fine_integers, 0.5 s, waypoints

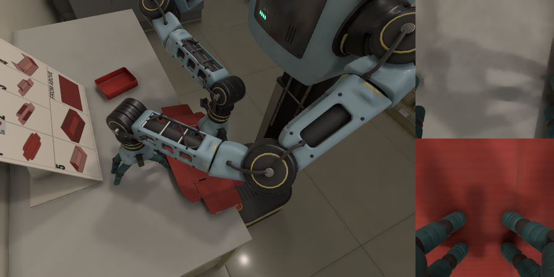R 312 41 17, 26 0 -97, -97 0 -26, 35, tips 19 -26 131, 19 25 131, -19 25 131, -19 -26 131. L 517 40 25, 9 0 -100, -100 1 -9, 112, tips 19 72 127, 19 -72 128, -19 -72 128, -19 72 128. Base. Camera 484 385 633, -26 -49 -83, -90 43 3
31204,4146,1715,-20803,20883,-2751,3515,1861,-2643,13113,1857,2492,13071,-1857,2502,13071,-1857,-2617,13096,51735,3960,2545,-21667,21795,-1003,11170,1853,7216,12748,1857,-7212,12762,-1857,-7225,12787,-1857,7228,12794,0,0,0

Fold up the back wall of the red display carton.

31699,4162,760,-22207,22268,122,3738,1857,-2623,13155,1857,2797,13179,-1857,2706,13156,-1857,-2589,13122,50886,3958,2977,-21684,21805,-963,11170,1853,7218,12745,1857,-7217,12756,-1857,-7153,12736,-1857,7154,12739,-6,-1,1
